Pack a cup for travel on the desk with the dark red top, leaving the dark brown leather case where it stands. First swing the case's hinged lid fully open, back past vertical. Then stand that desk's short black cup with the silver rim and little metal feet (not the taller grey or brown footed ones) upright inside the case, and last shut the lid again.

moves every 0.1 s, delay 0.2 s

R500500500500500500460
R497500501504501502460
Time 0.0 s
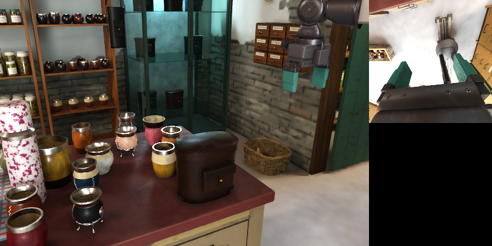C520 R576547446500600500589500545094e595498430

R492499503511502505460
R489497503516503508460
R489495503518504509460
R491492501519505508460
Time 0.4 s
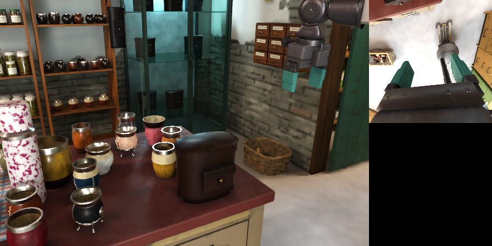C520 R574546447496599509590500543079e595498428

R494490499519505508460
R497487495519505508460
R501485492519506508460
R507484484519507507462
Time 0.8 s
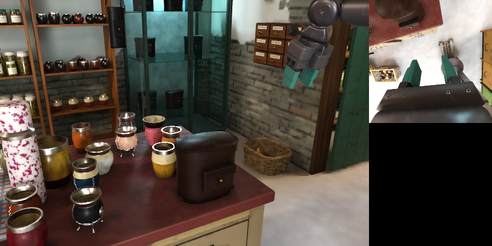C520 R570543447487593534593500537043e597498418

R513483476518509506500
R519486470514509504500
R521490468509508502500
R517495476504506501500
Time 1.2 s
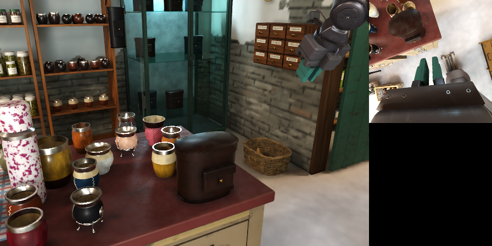C520 R574537440484580558596500527007e603498402

R508498488
R502500498
hold
hold
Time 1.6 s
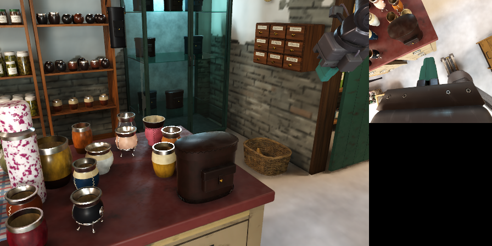C520 R579535432487577563598500520000e608498391

B501500501
B507500504
B518500509
B531500516
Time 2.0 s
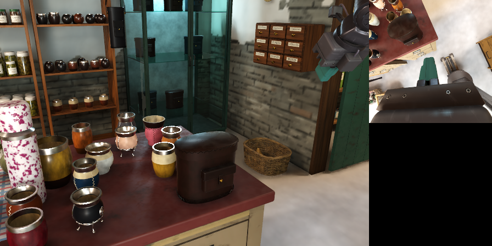C520 R579535432487577563598500521000e608498391

B543500522
B552499527
B560497531
B565496534
